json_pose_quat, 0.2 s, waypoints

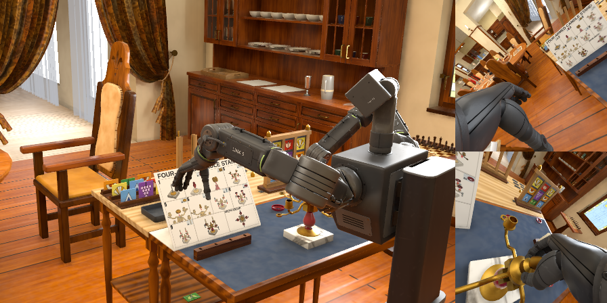R 441 -243 198, -1 2 -100, 56 -83 -2, 19, tips 11 24 104, 20 56 105, 5 54 105, -8 34 48, -18 35 44. L 341 454 404, 0 0 -100, -100 0 0, 81, tips 13 10 103, 18 -89 104, 3 -90 105, -11 -90 102, -24 -88 86. Base. Camera -657 1361 918, 67 -69 -28, -71 -70 3
{"right": {"position": [0.441, -0.243, 0.198], "rotation": [0.011, -0.955, -0.295, 0.002], "gripper": 0.019, "thumb": [0.011, 0.024, 0.104], "index": [0.020, 0.056, 0.105], "middle": [0.005, 0.054, 0.105], "ring": [-0.008, 0.034, 0.048], "little": [-0.018, 0.035, 0.044]}, "left": {"position": [0.341, 0.454, 0.404], "rotation": [0.000, 0.707, -0.707, -0.001], "gripper": 0.081, "thumb": [0.013, 0.010, 0.103], "index": [0.018, -0.089, 0.104], "middle": [0.003, -0.090, 0.105], "ring": [-0.011, -0.090, 0.102], "little": [-0.024, -0.088, 0.086]}, "base": [0.000, 0.000, 0.000]}

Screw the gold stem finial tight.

{"right": {"position": [0.443, -0.244, 0.201], "rotation": [0.000, -1.000, 0.004, 0.001], "gripper": 0.004, "thumb": [0.017, 0.035, 0.101], "index": [0.019, 0.050, 0.104], "middle": [0.005, 0.049, 0.103], "ring": [-0.008, 0.035, 0.048], "little": [-0.018, 0.035, 0.043]}, "left": {"position": [0.341, 0.456, 0.404], "rotation": [0.001, 0.707, -0.707, 0.000]}}
